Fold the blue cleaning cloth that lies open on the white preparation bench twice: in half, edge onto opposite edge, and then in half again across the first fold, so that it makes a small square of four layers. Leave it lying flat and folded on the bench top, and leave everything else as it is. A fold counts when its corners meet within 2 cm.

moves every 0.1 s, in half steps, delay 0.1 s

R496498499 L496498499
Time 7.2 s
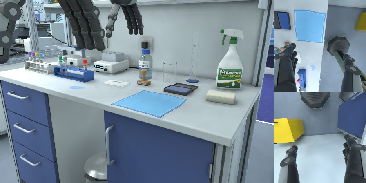C518 R468509332500600499556501583126t500425645i523574647m500574647r477574647e393429318 L487510450501600500444500417126t500576645i523426647m500426647r477426647e426420492

R496504499 L496504499
R496518499e503522503 L496516499e505518497
R496534501e503538503 L498534501e502536499
R496546501e503548503 L498544501e504546499
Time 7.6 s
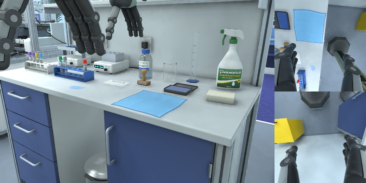C518 R468514332500600499556501583126t500425645i523574647m500574647r477574647e393433317 L487515450501600500444500417126t500576645i523426647m500426647r477426647e426424493

R498546499e504546501 L498546499e506544500
R496544499e504546501 L496544499e506544500
R496534499e503540505 L496532499e503538497
R496520499e500532508 L496518499e497530495
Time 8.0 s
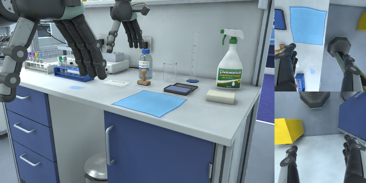C518 R468524332500600499556501583126t500425645i523574647m500574647r477574647e394442317 L487524450500600500444500417126t500576645i523426647m500426647r477426647e427434493

hold
hold
hold
hold
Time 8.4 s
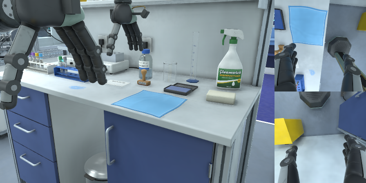C518 R468524332500600499556501583126t500425645i523574647m500574647r477574647e393444318 L487525450501600500444500417126t500576645i523426647m500426647r477426647e426435492

hold
L504514501500472500500t500496500i500504500m500504500r500504500
L512528501500444500500t500493500i500507500m500507500r500507500
L516536502500434500500t500490500i500509500m500509500r500509500
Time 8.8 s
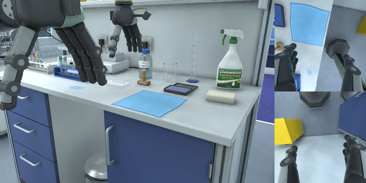C518 R468524332500600499556501583126t500425645i523574647m500574647r477574647e393444318 L489528450500600500462500407124t500572645i523430647m500430647r477430647e429438493

L516536502500434500500t500490500i500510500m500510500r500510500
L514534502501434498500t500491500i500510500m500510500r500510500
L514530502502436499500t500492500i500510500m500510500r500510500
L514530502502434501500t500494500i500511500m500511500r500511500
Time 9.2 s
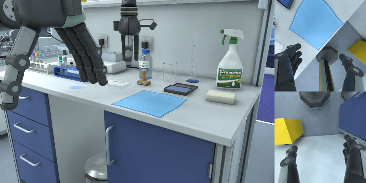C518 R468524332500600499556501583126t500425645i523574647m500574647r477574647e393444318 L493536451500600500512500401100t500561646i523443647m500443647r477443647e435443495

L512532501500434500500t500494500i500511500m500511500r500511500
L513532504501436498500t500493500i500511500m500511500r500511500
R496498501 L513532504501436498500t500492499i500511500m500511500r500511500
L512530501500434500500t500492499i500504500m500504500r500504500
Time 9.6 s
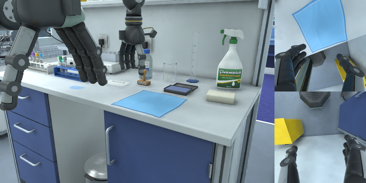C518 R468524332500600499556501583126t500425645i523574647m500574647r477574647e393444318 L497544452500600500558500419080t500554646i523456647m500456647r477456647e440450496

L512528501500436500500t500491500i500505500m500505500r500505500
L512530501500434500500t500490500e521516493
L513528504501434498500t500499500i500502500m500502500r500502500e518506488
L513524504502434499500t500489499i500508499m500508499r500508499e519510491
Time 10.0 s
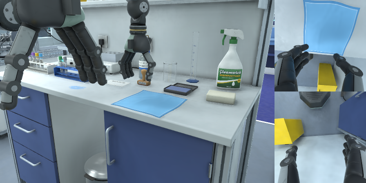C518 R468524332500600499556501583126t500425645i523574647m500574647r477574647e393444318 L500551452500600500590500457067t500545645i523460647m500460647r477460647e444453495

L512520503500436500500t500500499i500501500m500501500r500501500
L512520503500436500500t500497500
L512520501501436498500t500499500
L512522503501434498500t500498500i500499500m500499500r500499500
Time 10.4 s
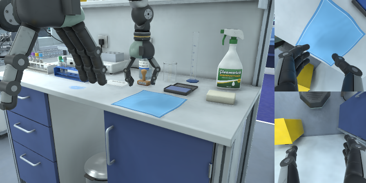C518 R468524332500600499556501583126t500425645i523574647m500574647r477574647e393444318 L504556453500600500600500506062t500542645i523462647m500462647r477462647e448458495

L510522503500434500500
L510526503500436500500
L512530503502436499500
L512534503502438499500
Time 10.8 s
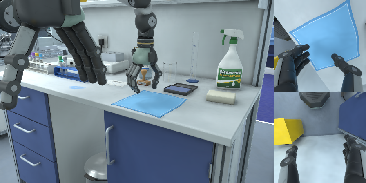C518 R468524332500600499556501583126t500425645i523574647m500574647r477574647e393444318 L507562453500600500585500552061t500541645i523462647m500462647r477462647e451464495

L508538502500442500500
L506542502500454500500
L504544501501468498500
L501538502501480498500
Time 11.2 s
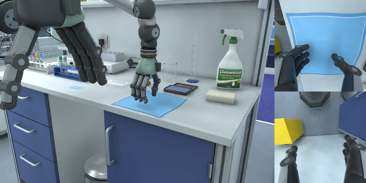C518 R468524332500600499556501583126t500425645i523574647m500574647r477574647e393444318 L509572454500600501562500579061t500541645i523462647m500462647r477462647e455469494

L499530502498486499500
L498516499
hold
L497516503502498501500
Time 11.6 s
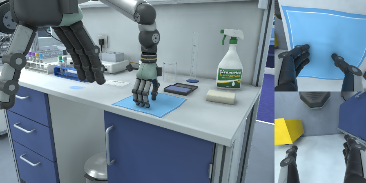C518 R467524332500600499556501583126t500425645i523574647m500574647r477574647e393443318 L510574454500600499557500582061t500541645i523463646m500462646r477462646e455471494

Lt500498500i500499500
L495516503502500501500
L494516500t500498501m500499501
L492514485i500499501
L490512470
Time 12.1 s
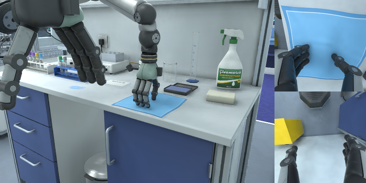C518 R468524332500600499556501583126t500425645i523574647m500574647r477574647e394444318 L510574454500600499556500583061t500541645i523462646m500462646r477462646e455471494

L489510466i500498501
L488510470m500497501r500498501
L488508476m500496501r500497501
L488508482t500497500
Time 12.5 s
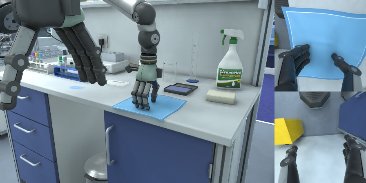C518 R468524332500600499556501583126t500425645i523574647m500574647r477574647e393444318 L509574446500600500556500583060t500541645i523462647m500463646r477463646e458468490

L491504489r500497501
L491496495i500498500m500496501r500497501
L488476499505502495500i500498500r500497501
L478454496513502491500t500501500i500499500m500498500
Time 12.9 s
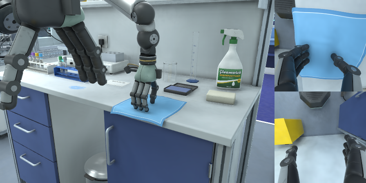C518 R468524332500600499556501583126t500425645i523574647m500574647r477574647e393444318 L508573445500600500556500583061t500539645i523461647m500460647r477461647e458467490

L455448492518500488500i500501500m500501500r500501500
L435454488521500485500m500502499r500501499e488452484
L426466490523500484500r500502499e492440469
L422474491525500484500e498438454
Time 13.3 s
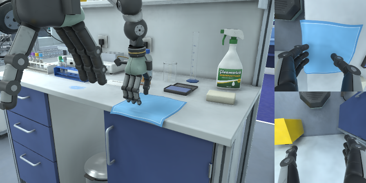C518 R468524332500600499556501583126t500425645i523574647m500574647r477574647e393443318 L498563443511598514555483582061t500539645i523461647m500461647r477461647e455457487

L424482491523500486500e502434432
L425486494523500486500e506436419
L451492497515500492500e507464444
Le506492479
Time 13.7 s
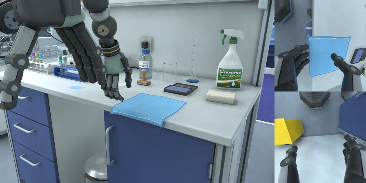C518 R468524332499600499556501583126t500425645i523574647m500574647r477574647e393444318 L482560442521593531552463577060t500539645i523461647m500461647r477462647e455445473

hold
hold
hold
hold
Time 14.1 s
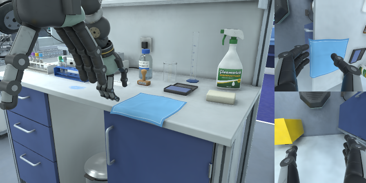C518 R468524333500600499556501583126t500425645i523574647m500574647r477574647e393444318 L482560442521593531552462577060t500539645i523461647m500461647r477462647e455445473

L495496496
L493494496
hold
hold
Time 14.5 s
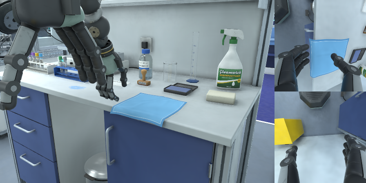C518 R468524332500600499556501583126t500425645i523574647m500574647r477574647e393444318 L481560441521593531552462577060t500539645i523461647m500461647r477462647e455445473

L496500499502500499500
L491508495510500493500t500503500i500498500m500498500r500497500
L486520492521500485500
L486534490526500482500e557518377
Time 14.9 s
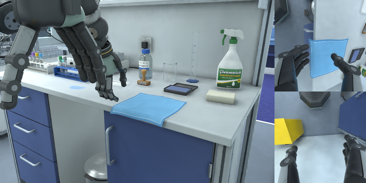C518 R468524333500600499556501583126t500425645i523574647m500574647r477574647e393444318 L480561441525590536550456575062t500541645i523461647m500461647r477461647e460444461

L490544493523500486500e559550392
L496556501513500491500e548556430
L500560508
L505546518
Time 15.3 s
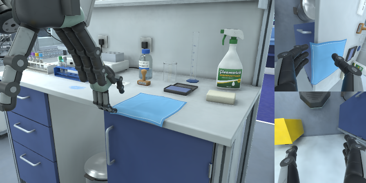C518 R468524332500600499556501583126t500425645i523574647m500574647r477574647e393444318 L479572440532582548546442568065t500542645i523460647m500460647r477459647e470455444

L511526522
L513512522
L511502520
L507496512
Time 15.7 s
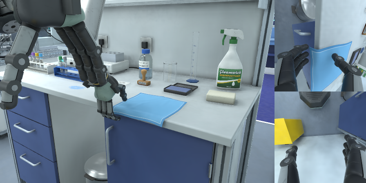C518 R468524333500600499556501583126t500425645i523574647m500574647r477574647e393444318 L482578445532582548546442568065t500542645i523460647m500460647r477459647e471458448

L501492504
L498480499
L498470499
L496466499
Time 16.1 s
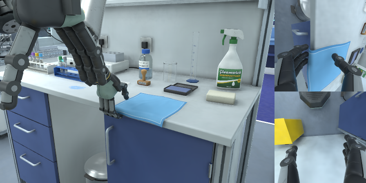C518 R468524332500600499556501583126t500425645i523574647m500574647r477574647e393444318 L483575446532582548546442568065t500542645i523460647m500460647r477459647e469455451

L496466499
L498478499
hold
hold
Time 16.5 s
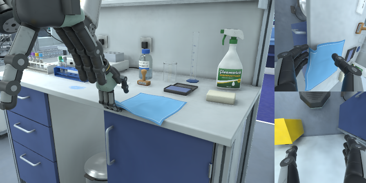C518 R468524332500600499556501583126t500425645i523574647m500574647r477574647e393444318 L483570446532582548546443568065t500542645i523460647m500460647r477459647e467452453

L498498499
hold
hold
L498498501
hold
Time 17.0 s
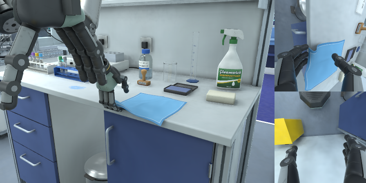C518 R468524332500600499556501583126t500425645i523574647m500574647r477574647e393444318 L483570446532582548546442568065t500542645i523460647m500460647r477459647e467452453

hold
hold
L498512501
L498524501
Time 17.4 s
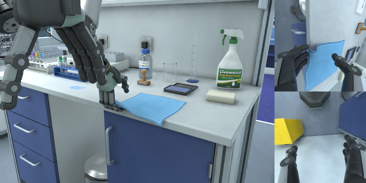C518 R468524332500600499556501583126t500425645i523574647m500574647r477574647e393444318 L483571446532582548546442568065t500542645i523460647m500460647r477459647e468453452

L498528499
L496528499
L496524501
L496518499
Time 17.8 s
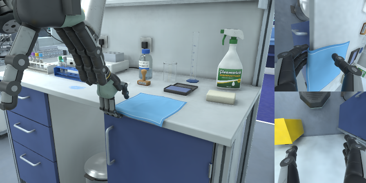C518 R468524332500600499556501583126t500425645i523574647m500574647r477574647e393444318 L483578447532582548546442568065t500542645i523460647m500460647r477459647e471458449

hold
hold
L498498501
hold
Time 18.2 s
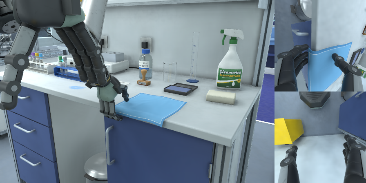C518 R468524332500600499556501583126t500425645i523574647m500574647r477574647e393444318 L483579447532582548546442568065t500542645i523460647m500460647r477459647e471458449

hold
L499498502
L501498504
L501496504
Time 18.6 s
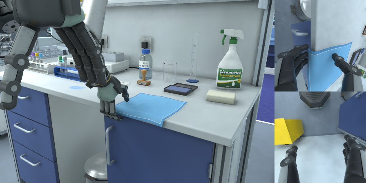C518 R468524332500600499556501583126t500425645i523574647m500574647r477574647e393444318 L483579447532582548546442568065t500542645i523460647m500460647r477459647e471459449

L498492501
L495490496
L493488494
L492488492
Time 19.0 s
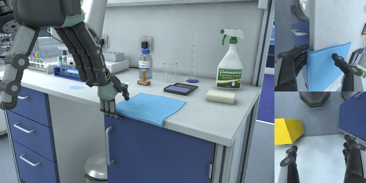C518 R468524332500600499556501583126t500425645i523574647m500574647r477574647e393444318 L483578447532582548546442568065t500542645i523460647m500460647r477459647e471457450

L493490490
L493488490
L492484492
L493480494
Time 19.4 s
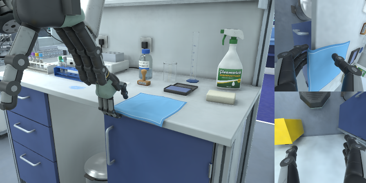C518 R468524332500600499556501583126t500425645i523574647m500574647r477574647e393444318 L482575445532582548546442568065t500542645i523460647m500460647r477459647e470455448

L496478499
L501478504
L502480509
L503486505
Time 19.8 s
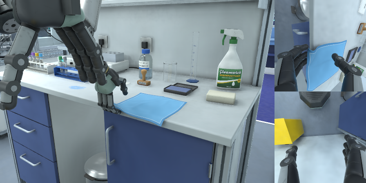C518 R468524332500600499556501583126t500425645i523574647m500574647r477574647e393444318 L482571446532582548546442568065t500542645i523460647m500460647r477459647e468452451

L499494502
hold
hold
hold
L497498495t500499500i500501500m500501500r500501500
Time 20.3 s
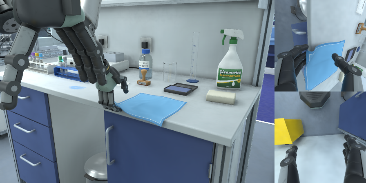C518 R468524332500600499556501583126t500425645i523574647m500574647r477574647e393444318 L483570446532582548546442568065t500542645i523460647m500460647r477459647e468452452

L496500493t500496500i500504500m500504500r500504500
L494500492t500495500i500505500m500505500r500505500
L493500494t500495500i500505500m500505500r500505500
L495498496t500495500i500505500m500505500r500505500
